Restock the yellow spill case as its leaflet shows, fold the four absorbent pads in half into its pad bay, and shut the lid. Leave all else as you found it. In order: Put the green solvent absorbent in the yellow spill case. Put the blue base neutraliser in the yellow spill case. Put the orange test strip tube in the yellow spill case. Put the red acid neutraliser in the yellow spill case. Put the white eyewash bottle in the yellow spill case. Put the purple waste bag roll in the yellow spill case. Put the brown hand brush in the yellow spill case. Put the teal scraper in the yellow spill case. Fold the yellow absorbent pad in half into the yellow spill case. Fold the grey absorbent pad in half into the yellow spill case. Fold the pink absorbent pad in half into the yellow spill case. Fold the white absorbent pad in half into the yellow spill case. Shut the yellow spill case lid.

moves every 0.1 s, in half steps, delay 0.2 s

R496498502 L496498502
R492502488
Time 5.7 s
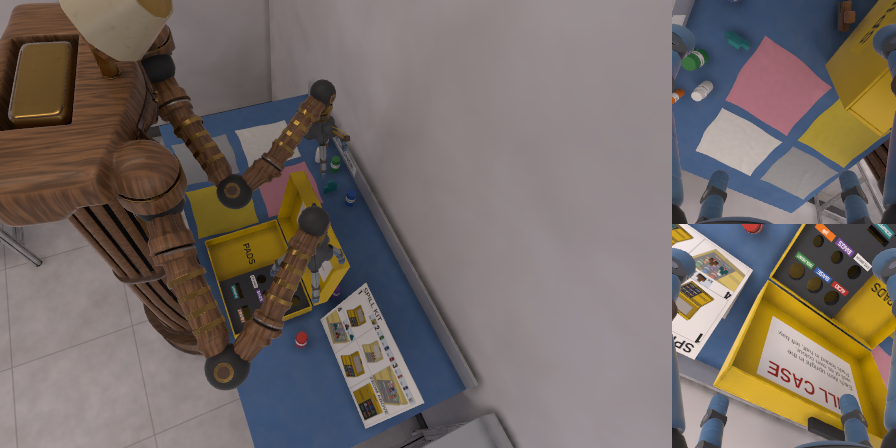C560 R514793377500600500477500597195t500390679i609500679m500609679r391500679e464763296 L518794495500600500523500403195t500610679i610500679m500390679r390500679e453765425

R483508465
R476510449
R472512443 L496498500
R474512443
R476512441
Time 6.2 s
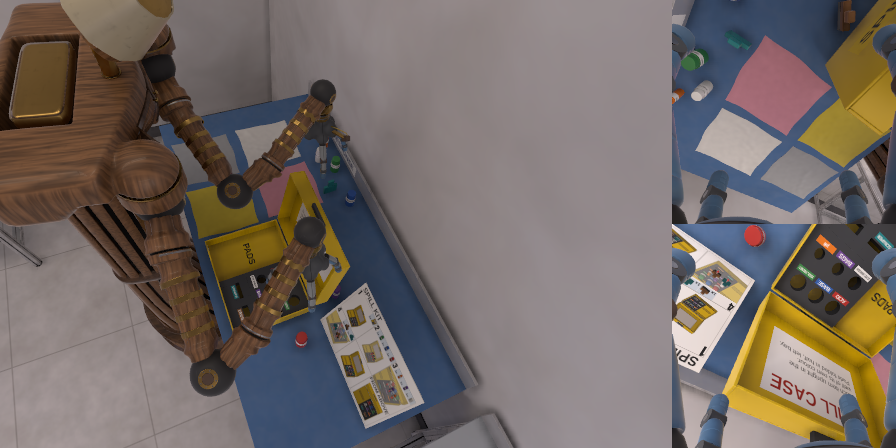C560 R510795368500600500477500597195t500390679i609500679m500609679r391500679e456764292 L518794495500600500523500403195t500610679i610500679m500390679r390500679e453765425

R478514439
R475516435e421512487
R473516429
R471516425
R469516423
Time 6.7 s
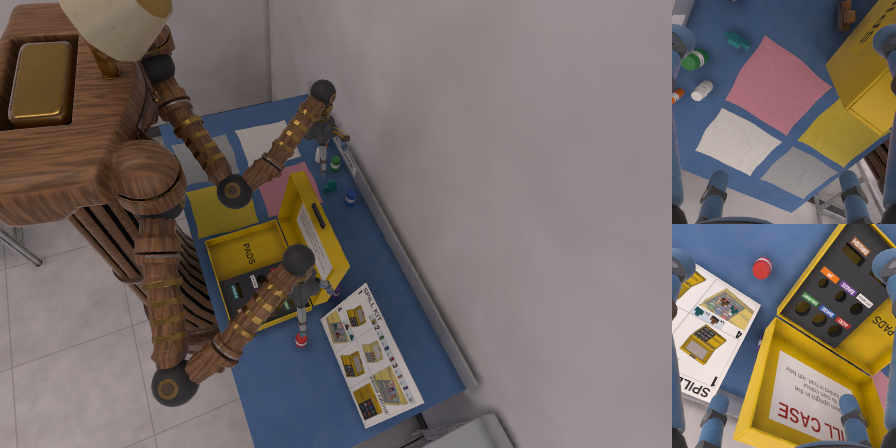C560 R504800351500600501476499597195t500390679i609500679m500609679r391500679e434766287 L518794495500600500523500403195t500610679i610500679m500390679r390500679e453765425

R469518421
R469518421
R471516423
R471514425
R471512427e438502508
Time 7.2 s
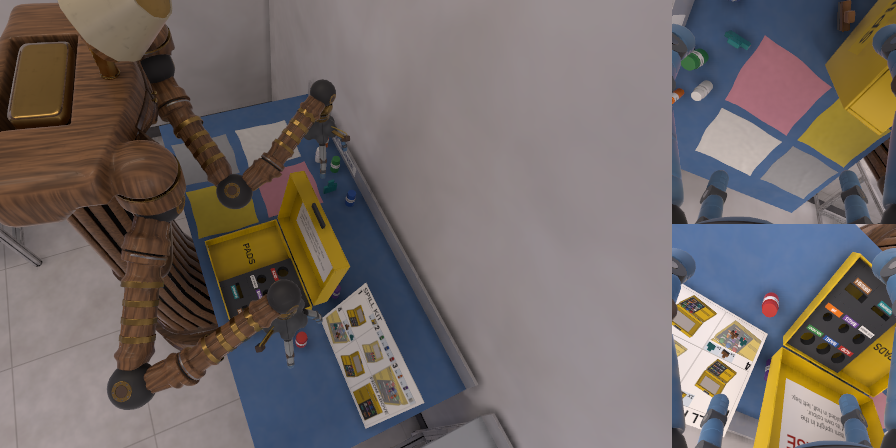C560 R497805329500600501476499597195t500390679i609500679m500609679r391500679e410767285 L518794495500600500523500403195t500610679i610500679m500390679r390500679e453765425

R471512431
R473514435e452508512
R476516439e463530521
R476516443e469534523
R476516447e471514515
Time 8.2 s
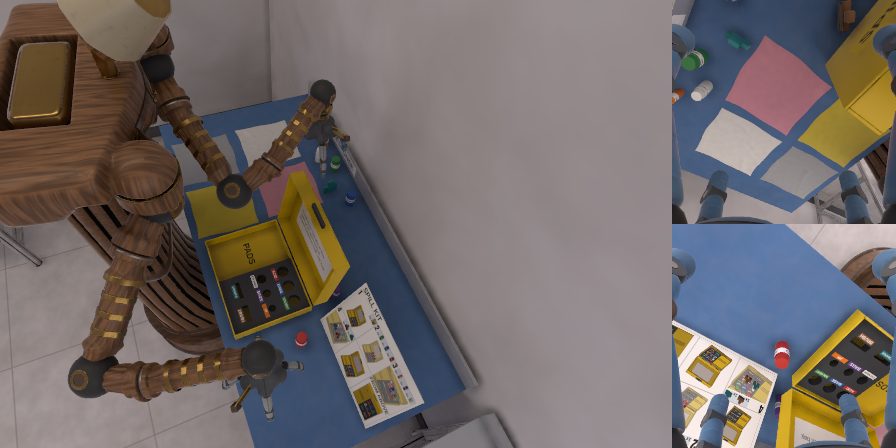C560 R485813296500600501477499597195t500390679i609500679m500609679r391500679e385771292 L518794495500600500523500403195t500610679i610500679m500390679r390500679e453765425

R498498502
hold
R496498502
R494496502
hold
hold
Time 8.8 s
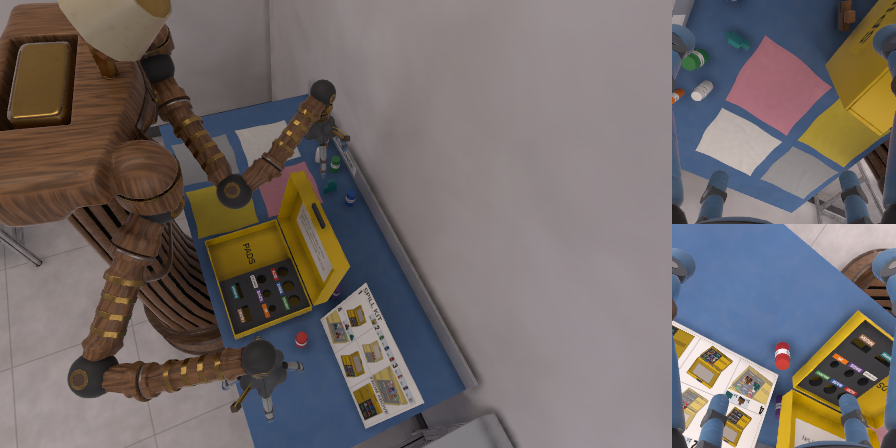C560 R485813296500600500477500597195t500390679i609500679m500609679r391500679e385771292 L518794495500600500523500403195t500610679i610500679m500390679r390500679e453765425

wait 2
L500498504
L502496506502502498500
L504494510502504496500
L508492512502506496500e504510508
L513488514504508494500e506512512
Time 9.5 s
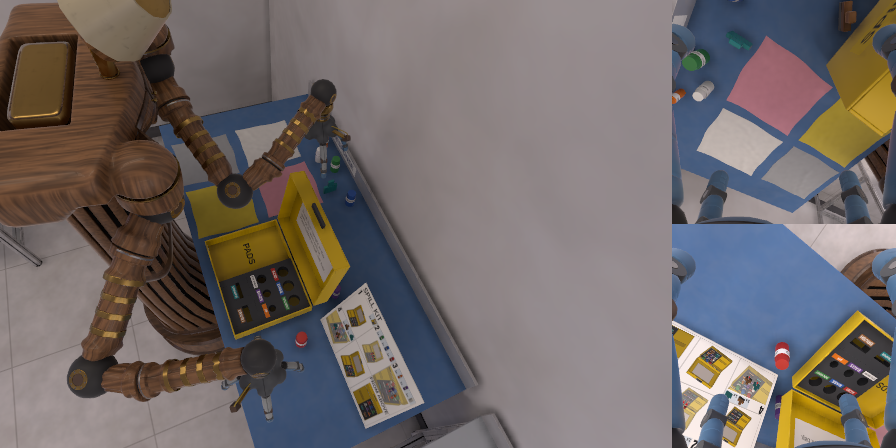C560 R485813297500600500477500597195t500390679i609500679m500609679r391500679e385771292 L519794495500600501523501403195t500610679i610500679m500390679r390500679e453765426

L517486517506508494500e506512512
L519484519506510494500e509512516
L521484521508512492500e509516520
L523482523510514492500e507518520
L525480523510516490500e509518522
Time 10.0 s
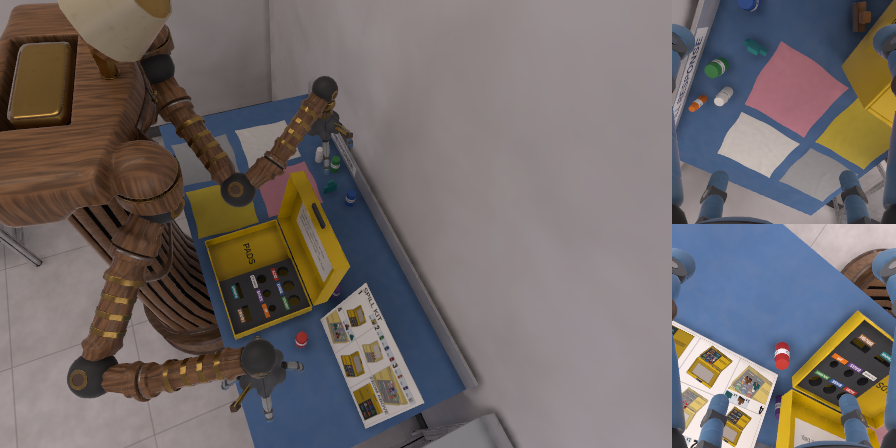C560 R485813297500600500477500597195t500390679i609500679m500609679r391500679e385771291 L523791499505600505515504401195t500610679i610500679m500390679r390500679e456768429

L527478525510516490500e511520524
L527478525512518492500e511522528
L531476525514520491500e511524532
L531476525516522489500e509526534
L531476525516524491500e509528536
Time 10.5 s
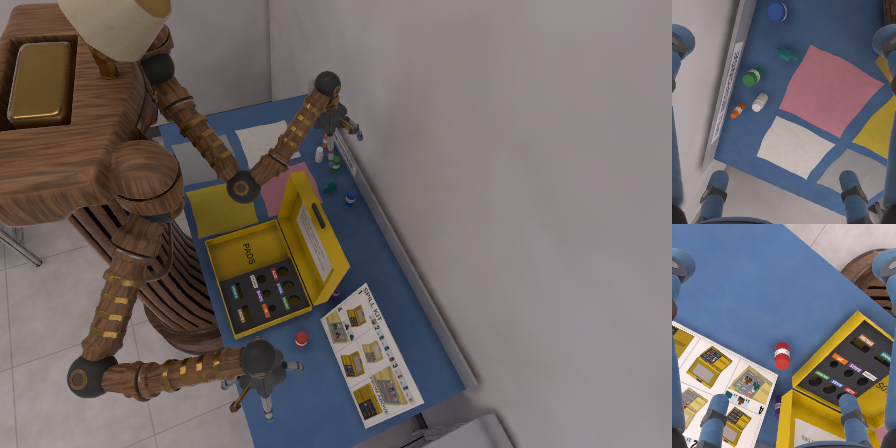C560 R485813297500600500477500597195t500390679i609500679m500609679r391500679e385771292 L532785506514598513501513401195t500610679i610500679m500390679r390500679e459773436

L533476523518526491500e509528538
L533476523520528493500e508530540
L533480521520530495500e508532544
L533482517520532495500e506534546
L533486513522534497500e502536546
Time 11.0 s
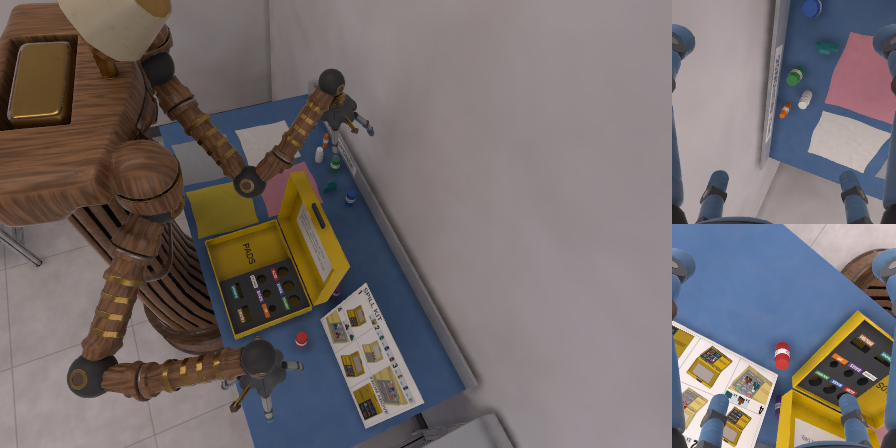C560 R485813297500600500477500597195t500390679i609500679m500609679r391500679e385771292 L542779512525594524479529407195t500610679i610500679m500390679r390500679e462780447

L530492509524536499500e500538548
L530498505524536501500e496538550
L528504503524538503500e494538552
L526512499524540505500e492538552
L524520495526542509500e488540553
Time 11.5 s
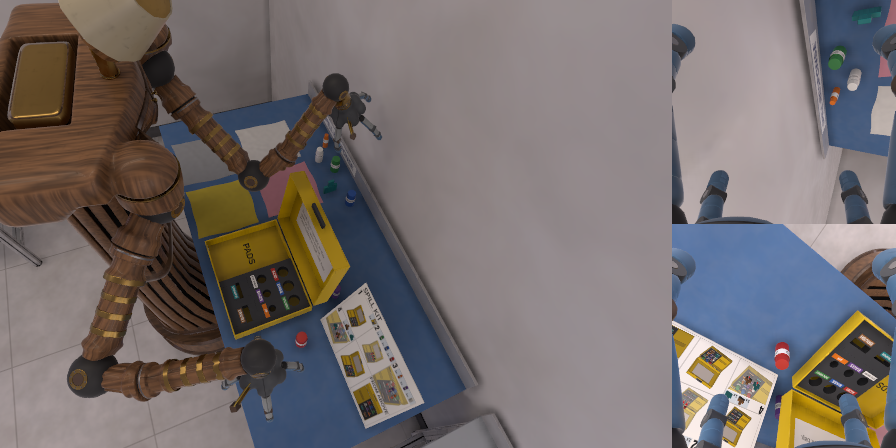C560 R485813297500600500477500597195t500390679i609500679m500609679r391500679e385771292 L552776515534587534452548427195t500610679i610500679m500390679r390500679e463790460

L522528491524542511500e486540555
L520536489522544511500e482540557
L516540487520544509500e480538557
L514540489514544509500e480534557
L512536492508542508500m503494498e484528557
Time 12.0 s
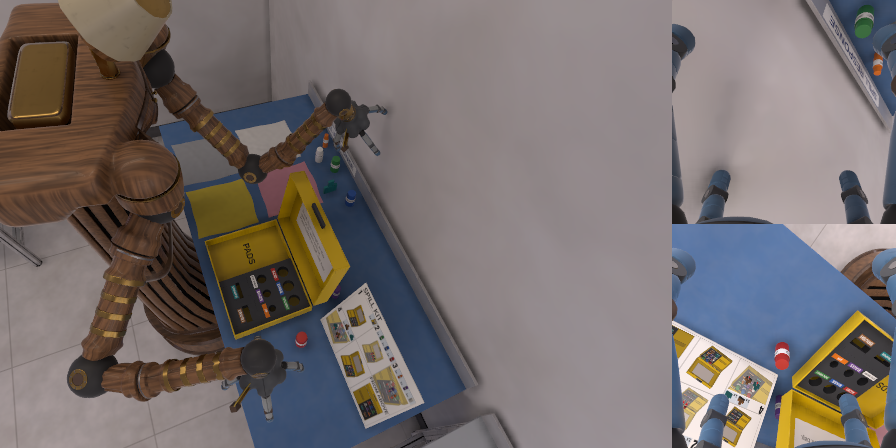C560 R485813297500600500477500597195t500390679i609500679m500609679r391500679e385771292 L559782513541582540425555464195t500610679i610500679m498394680r390500679e460800475

L510526494504540504500m504493497e486524555
L506514494498538500500m503492497e488520553
L502500494492536496500m502492497e490516552
L494488494490534492500e490514552
L488478492488532488500m499500500e488512551
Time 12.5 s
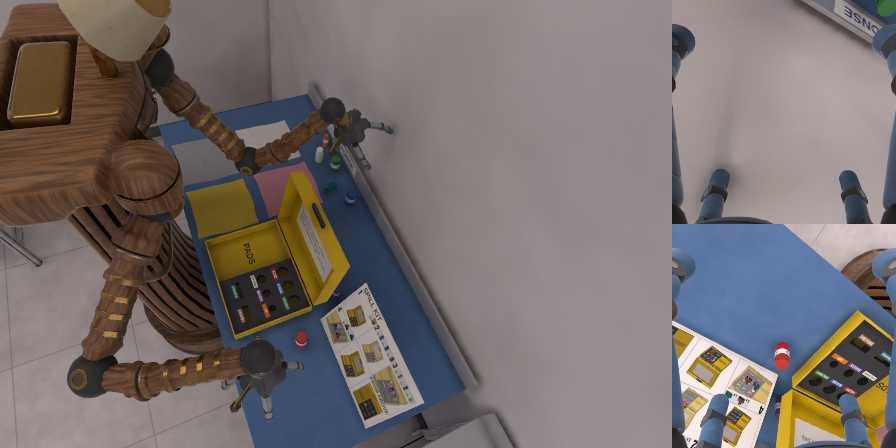C560 R485813297500600500477500597195t500390679i609500679m500609679r391500679e385771291 L562790509551581530415553501195t500610679i610500679m501391679r390500679e454809490

L484468489485532487500m499502501e488510549
L479464487485534487500m499503501e488508549
L475460483487534486500e490508548
L473458481489534486500e490508546
L471458479493536486500e490504544
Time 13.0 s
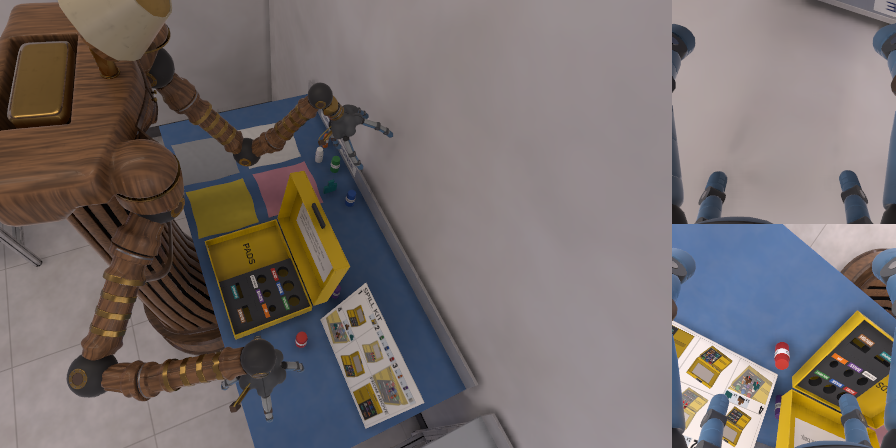C560 R485813297500600500477500597195t500390679i609500679m500609679r391500679e385771292 L560785504564577505424562521195t500610679i610500679m501389678r390500679e450812504

L471458479497538486500e492500546
L473462479502538488500e498496546
L479466481506538490500e504492548
L487468484512538490500e510486550
L494474490516536491500e514482551
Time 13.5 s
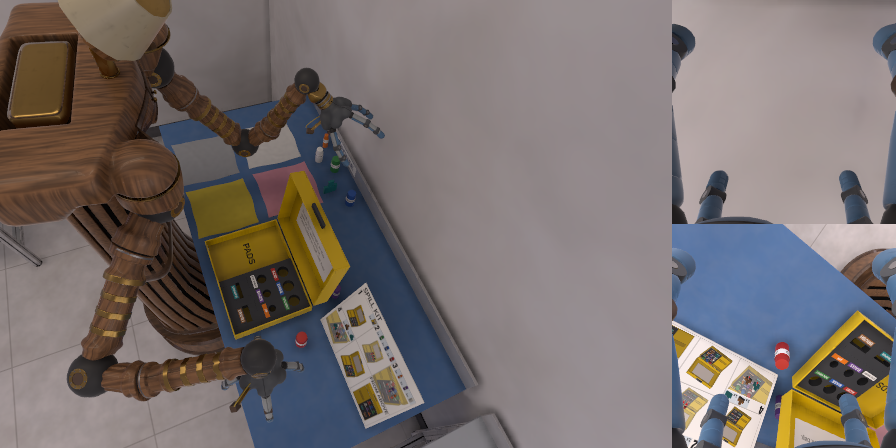C560 R485813297500600500477500597195t500390679i609500679m500609679r391500679e385771292 L554775497570569480443570542195t500610679i610500679m500390678r390500679e448814516

L500482496520536491500e516476555
L504488504524536493500e516472559
L508496512528534495500e518468561
L511502518530532497500e516466563
L509510524530532499500e512464564
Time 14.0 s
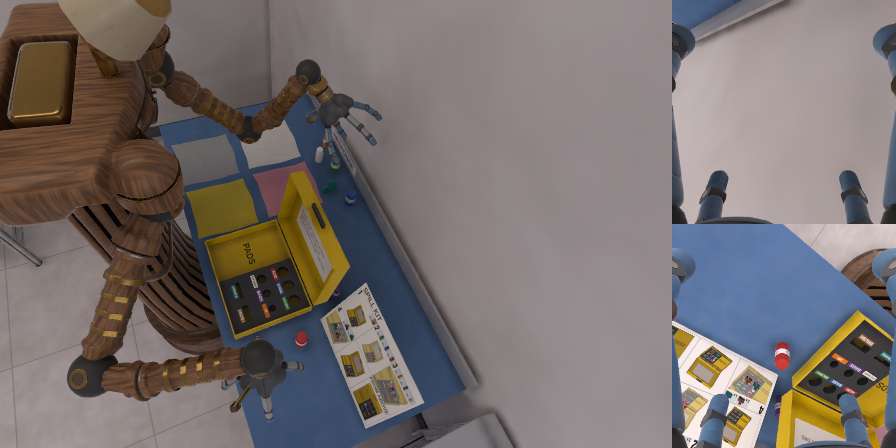C560 R485813297500600500477500597195t500390679i609500679m500609679r391500679e385771292 L553770493566568469467563570195t500610679i610500679m500390678r390500679e451809531

L507516530530530501500e509464566
L503522536528528501500e504464564
L502526540528528503500e498466564
L498530544526528505500e496464564
L494536548526526507500e492464562
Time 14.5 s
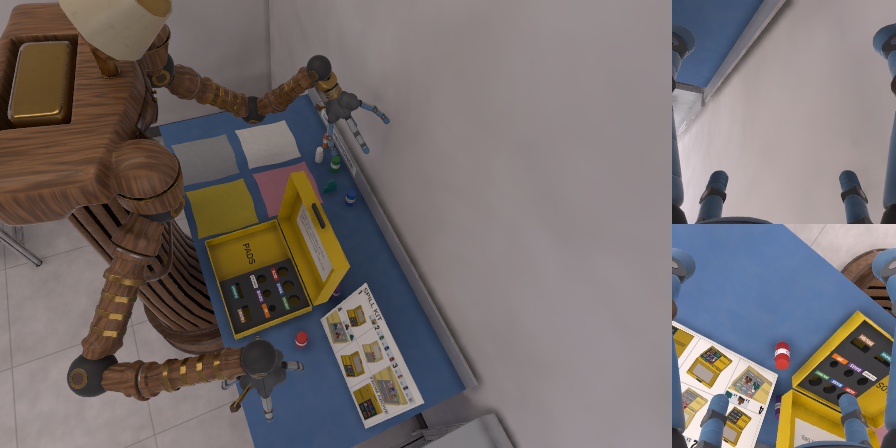C560 R485813297500600500477500597195t500390679i609500679m500609679r391500679e385771292 L556775500558577472492540591195t500610679i610500679m500390678r390500679e453800548

L492540554524524509500e488464560
L488540557522522511500e486464559
L484542561520522511500e484466557
L482544563520520511500e480468555
L479544567519520513500e480466551
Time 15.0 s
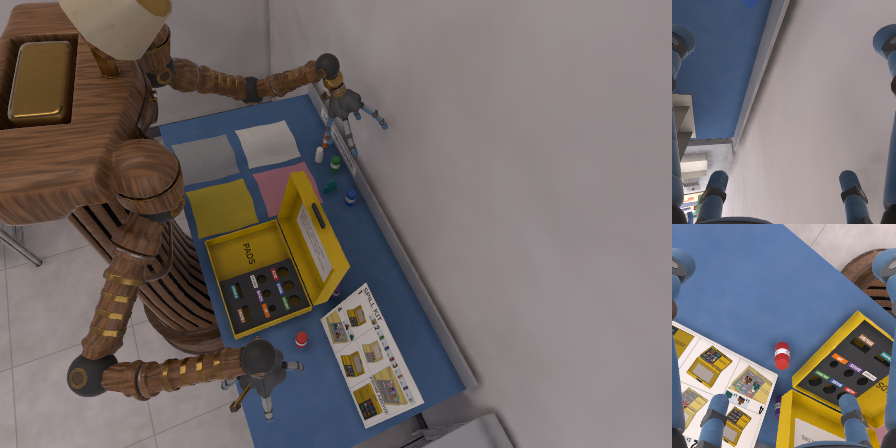C560 R485813297500600500477500597195t500390679i609500679m500609679r391500679e385771292 L554786513546586479513516598195t500610679i610500679m500390678r390500679e450790565

L475544567517518513500e476468549
L473544567515516513500e476468547
L471544569515516515500e476470543
L469540567513514516500e475472539
L467540565511512514500e475472537
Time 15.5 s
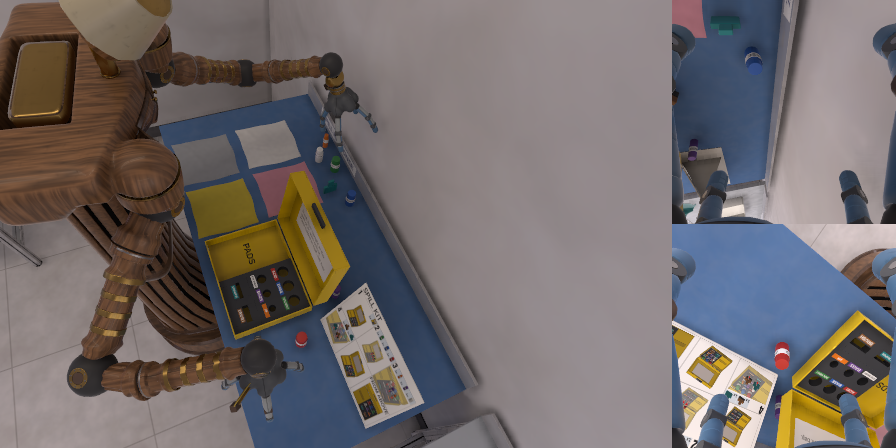C560 R485813297500600500477500597195t500390679i609500679m500609679r391500679e385771292 L549799531532594487530502595195t500610679i610500679m500390678r390500679e443782579

L465538565511512514500e473474535
L462536564509510514500e475474533
L462532560507510514500e475476529
L464530555507508514500e477478525
L464528553506508512500e479478523
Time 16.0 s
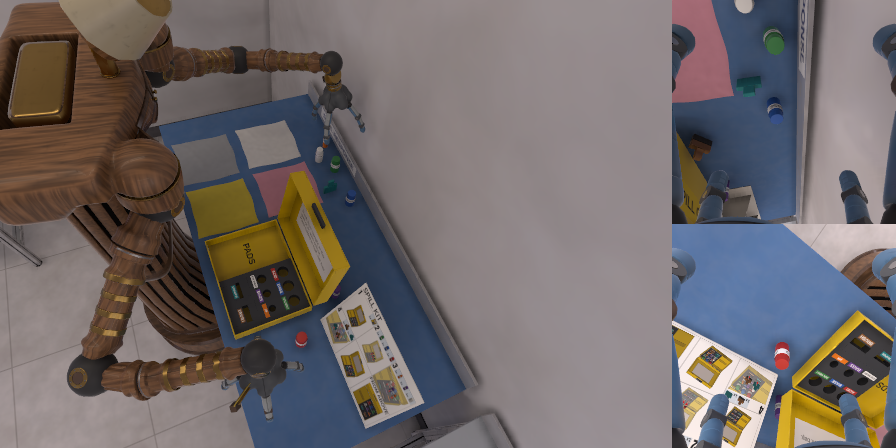C560 R485813297500600500477500597195t500390679i609500679m500609679r391500679e385771292 L539810549519598494542497591195t500610679i610500679m500390678r390500679e435775589

L466526549504506512500e479480523
L468522545504506510500e481484519
L468520541502506510500e483486517
L471516537502504508500e485486515
L473514531502502508500e486488511
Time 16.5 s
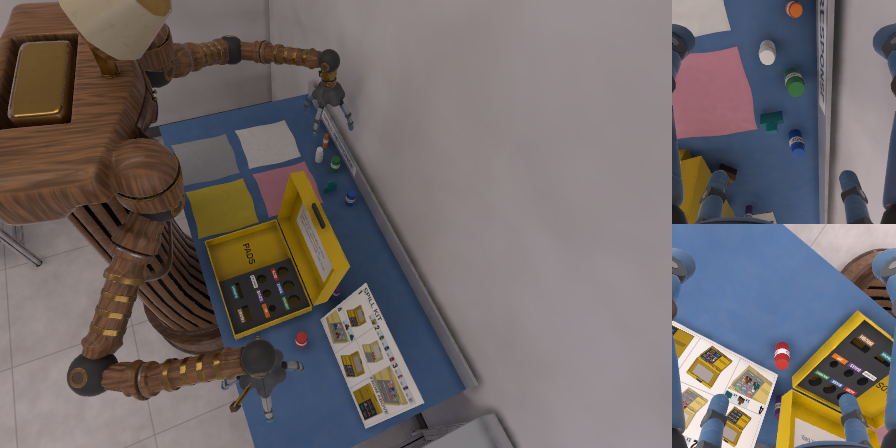C560 R485813297500600500477500597195t500390679i609500679m500609679r391500679e385771292 L530818563508600498549498587195t500610679i610500679m500390678r390500679e428770596

L477512525502502506500e490490508
L481512521502502504500e492490508
L485508519500502504500
L488502512
L492502506
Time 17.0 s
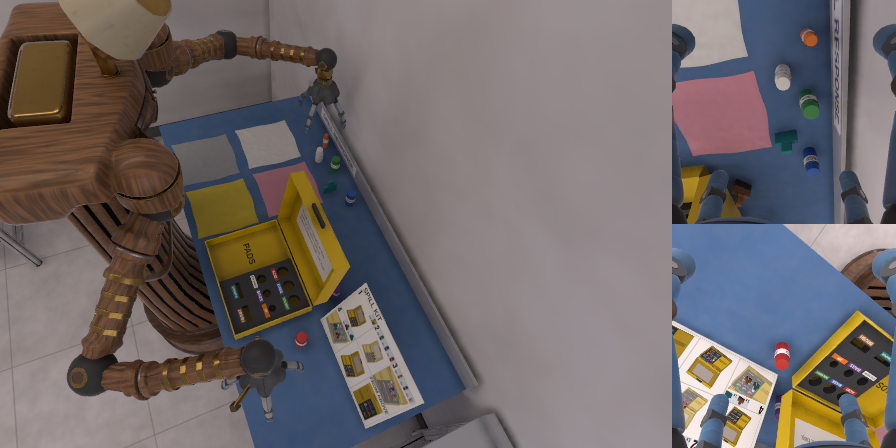C560 R485813297500600500477500597195t500390679i609500679m500609679r391500679e385771292 L524823571502600500552499586195t500610679i610500679m500390678r390500679e423768599

hold
hold
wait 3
L496498502
hold
L496498500
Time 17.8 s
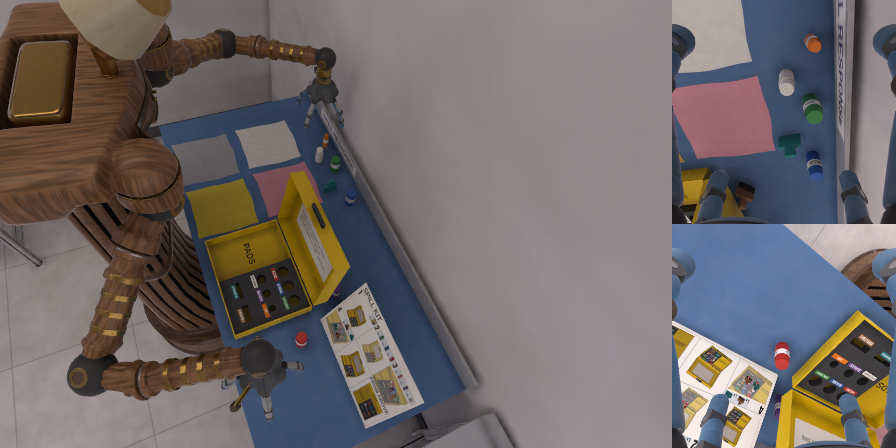C560 R485813297500600500477500597195t500390679i609500679m500609679r391500679e385771292 L522823572500600500552500585195t500610679i610500679m500390678r390500679e422767600

L496498500
hold
Lt500497500i497500500m500503500r503500500
L502502496500492500500t500497501i495500502m500506502r505500502
L506506492500484500500t500492503i489500504m500512504r511500504
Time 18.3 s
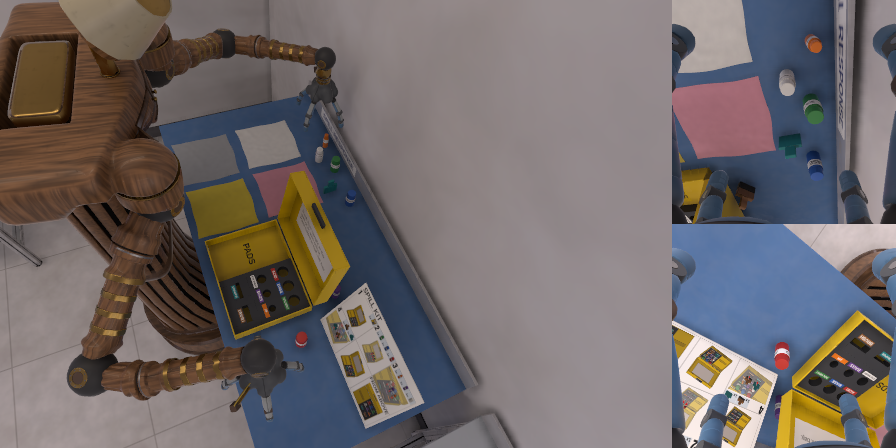C560 R485813297500600500477500597195t500390679i609500679m500609679r391500679e385771292 L522823572500600500552500585195t500610679i610500679m500390678r390500679e422767600

L508510488500478500500t500497500i497500500m500504500r503500500
L509512486500474500500t500495499i496500499m500505499r504500499
L511514484500470500500t500493498i495500497m500505498r505500497
L511516484500468500500t500499500i501500500m499500500r499500500
L513516483500468500500t500495502i492500502m500509502r508500502
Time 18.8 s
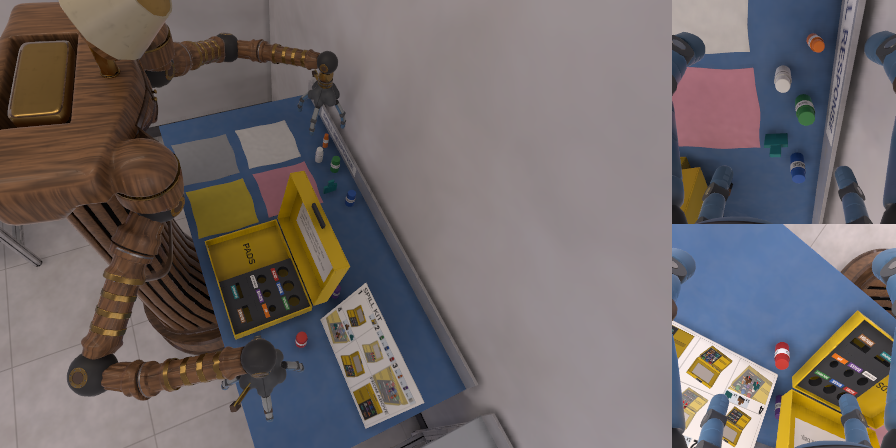C560 R485813297500600500477500597195t500390679i609500679m500609679r391500679e385771292 L524826570500600500535500594182t500602679i601500680m500400680r399500680e424770597

L513516483502466500500t500499499i498500499m500503499r502500499
L513514481502466500500t500493499i492500499m500509499r508500499
L511514482500468500500t500491498i494500498m500507498r506500498e517512485
L511514484500468500500t500490499i490500499m500510499r510500499
L511514484500468500500t500492500i489500500m500511500r511500500
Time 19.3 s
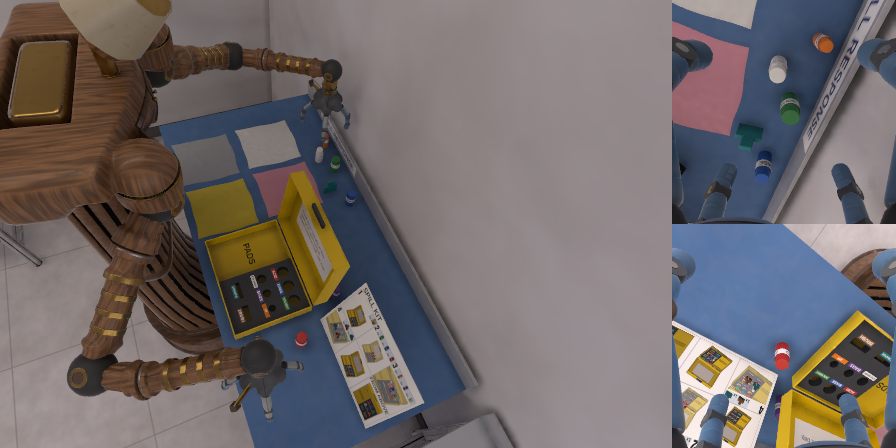C560 R485813297500600500477500597195t500390679i609500679m500609679r391500679e385771292 L529830564499600500504500600166t500594679i593500679m500409679r407500679e429775592

L511514484500466498500t500494500i488500500m500512500r512500500
L513516483500466498500t500494500i488500500m500513500r512500500
L513516481500468500500t500493500i488500500m500512500r512500500
L513514483500468500500t500493500i488500500m500512500r512500500
L513514483500466498500t500492500i488500500m500512500r512500500
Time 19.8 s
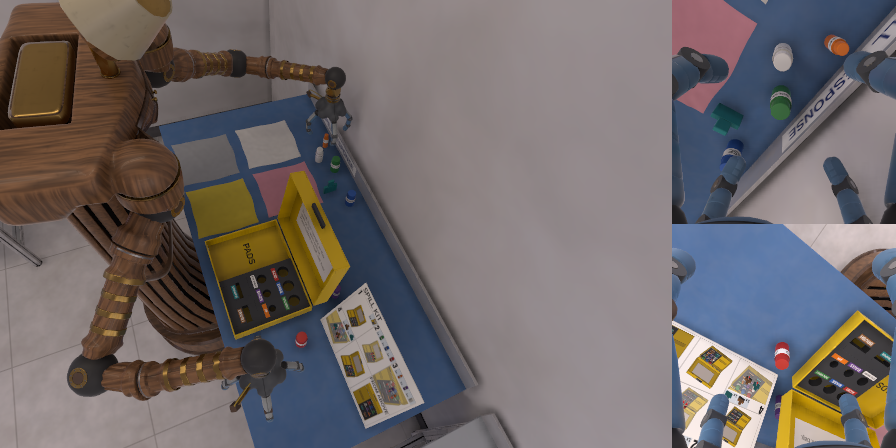C560 R485813297500600500477500597195t500390679i609500679m500609679r391500679e385771291 L533835560499600500472500596136t500582678i576500679m500426679r424500679e433780588

L511516484502466500500t500491500i488500500m500512500r512500500
L511516484502468500500t500490500i488500500m500512500r512500500
L513516483500468498500t500488500i488500500m500511500r512500500e515510481
L513520485500466498500t500488500i488500500m500511500r512500500
L514524487500466500500t500488500i488500500m500506500r512500500
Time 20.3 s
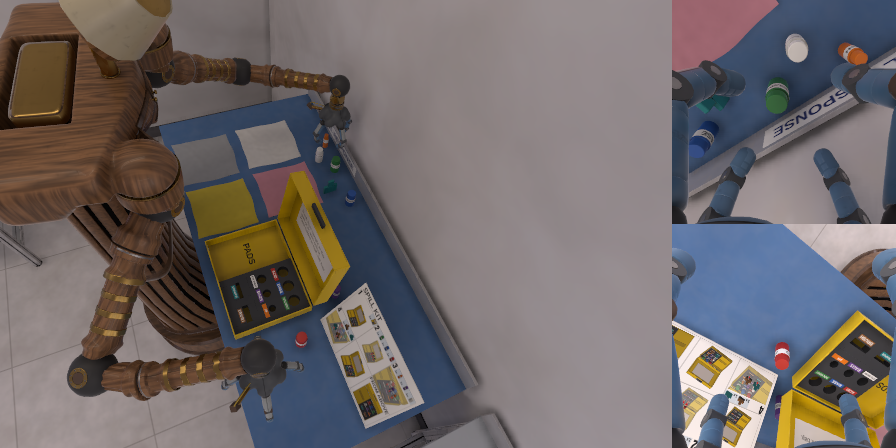C560 R485813297500600500477500597195t500390679i609500679m500609679r391500679e385771291 L537839555499600500443499582105t500568679i559500679m500444679r441500679e437784581

L514530489500468500500t500488500i495500500m500505500r505500500
L514532491500468498500t500489500i495500500m500505500r505500500
L514536491500468498500t500489500i495500500m500505500r505500500
L514538493502468498500t500491500i495500500m500505500r505500500
L512540494502472500500t500496500i496500500m500504500r504500500
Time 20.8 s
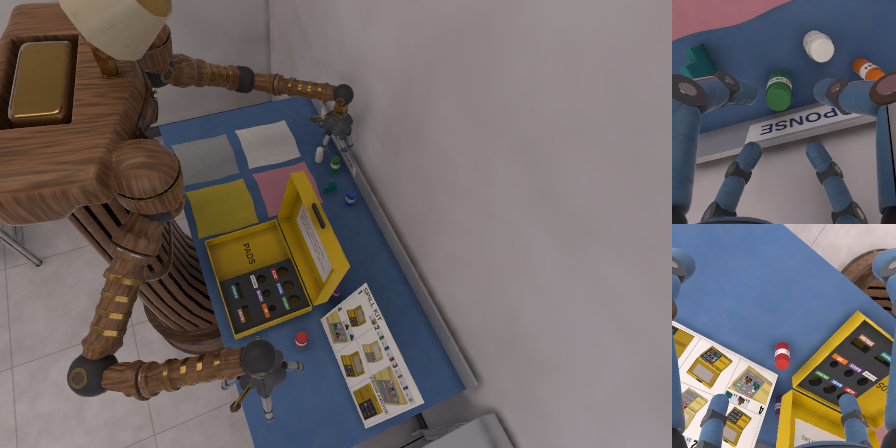C560 R485813297500600500477500597195t500390679i609500679m500609679r391500679e385771292 L541847551499600500420499560076t500549679i547500679m500454679r453500679e441788575

L510538498500476500500m500502500
L508534500500480498500t500496498i491500497m500508497r509500497
L504526502500484498500t500498500i498500500m500501500r502500500
L500512500500492498500t500497500i495500499m500505499r505500499
Lt500493498i490500496m500511496r510500496
